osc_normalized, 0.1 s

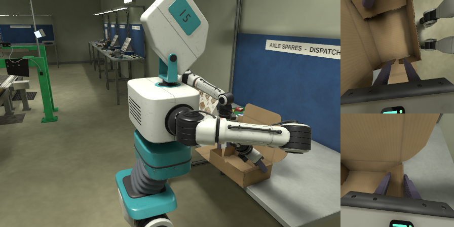R 494 -110 69, 68 8 -73, 3 -100 -9, 45. L 437 111 85, 4 0 -100, -100 1 -4, 46. Base. Camera -296 -893 700, 36 87 -34, 92 -39 0

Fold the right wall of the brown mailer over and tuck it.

[0.003, -0.008, -0.043, -0.029, -0.021, 0.002, 0.35, 0.000, 0.000, 0.000, 0.000, 0.000, 0.000, 0.26, 0.000, 0.000, 0.000]
